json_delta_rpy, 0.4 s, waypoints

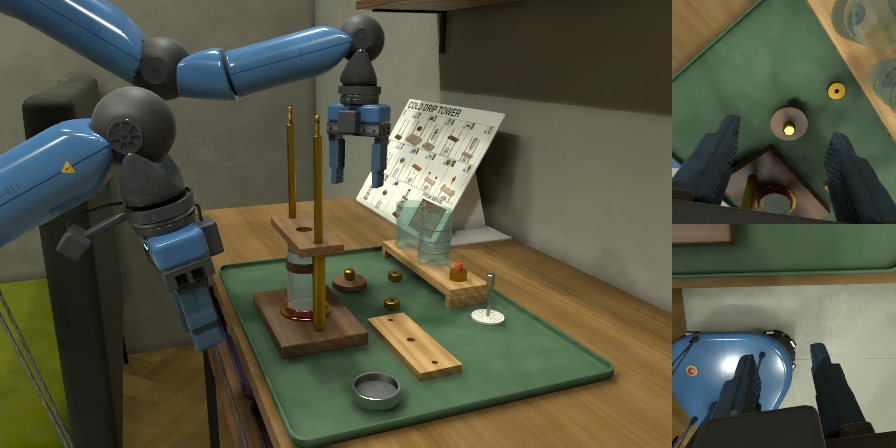R 361 -279 94, 21 3 -98, 15 -99 0, 40. L 664 18 178, -3 -3 -100, 67 -74 0, 65. Base. Camera 309 -857 378, 33 90 -29, 94 -34 0

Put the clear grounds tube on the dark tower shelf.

{"right": {"position": {"x": 0.0, "y": 0.9, "z": 0.4}, "rotation": {"roll": 0.1, "pitch": -0.1, "yaw": -0.8}}, "left": {"position": {"x": 43.5, "y": 15.0, "z": 1.0}, "rotation": {"roll": 11.2, "pitch": -12.3, "yaw": -19.7}}, "base": {"forward": -0.1, "left": 0.0, "turn_left": 0.0}}
